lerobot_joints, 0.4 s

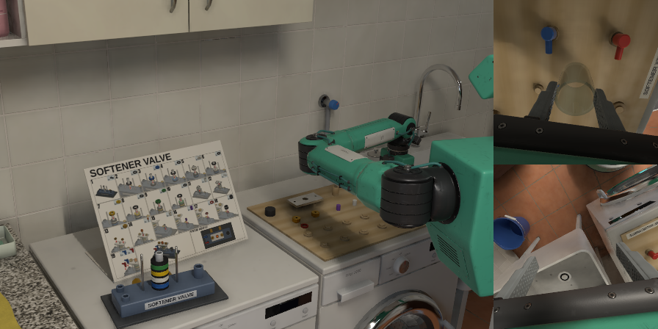R joints 82 66 -62 122 99 -109 56, 460 -334 215, 0 0 -100, 0 100 0, 110. L joints 84 10 -85 79 -97 92 -9, 627 -35 76, 0 0 -100, -97 -23 0, 52. Torso joints 605. Base. Camera -1030 911 869, 90 -25 -37, -26 -97 2
{"right_j1.pos": 82.0, "right_j2.pos": 66.5, "right_j3.pos": -61.5, "right_j4.pos": 121.9, "right_j5.pos": 98.6, "right_j6.pos": -109.5, "right_j7.pos": 56.1, "right_grip.pos": 100, "left_j1.pos": 83.8, "left_j2.pos": 10.3, "left_j3.pos": -85.2, "left_j4.pos": 78.6, "left_j5.pos": -96.8, "left_j6.pos": 92.0, "left_j7.pos": -9.0, "left_grip.pos": 47, "t1.pos": 604.7, "forward.pos": 0.0, "left.pos": 0.0, "turn_left.pos": 0.0}

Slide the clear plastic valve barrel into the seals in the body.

{"right_j1.pos": 82.0, "right_j2.pos": 66.5, "right_j3.pos": -61.5, "right_j4.pos": 121.9, "right_j5.pos": 98.6, "right_j6.pos": -109.5, "right_j7.pos": 56.1, "right_grip.pos": 100, "left_j1.pos": 84.4, "left_j2.pos": 10.6, "left_j3.pos": -84.8, "left_j4.pos": 79.0, "left_j5.pos": -96.3, "left_j6.pos": 92.6, "left_j7.pos": -8.8, "left_grip.pos": 36, "t1.pos": 604.7, "forward.pos": 0.0, "left.pos": 0.0, "turn_left.pos": 0.0}
